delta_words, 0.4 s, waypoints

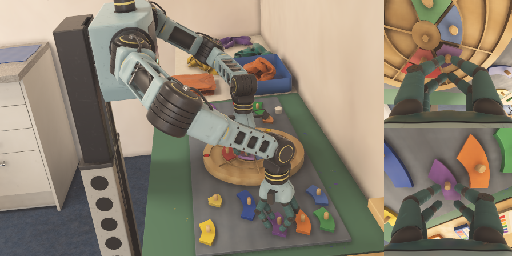R 148 772 941, 0 100 0, 88 0 -47, 23, tips 19 -20 131, 19 20 131, -19 19 131, -19 -19 131. L 90 741 1275, -9 99 -14, 29 -11 -95, 8, tips 19 12 131, 19 -12 131, -19 -7 129, -19 7 129. Base. Camera 812, -5 45 89, 99 10 0

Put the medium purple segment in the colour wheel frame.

R down 4 tipaway 0 close 13t500507500i500492500m500493500r500508500 L right 3 down 5 away 6 tipaway 2 tipright 1 close 8t500498499i500505498m500499500r500501500 B500500500
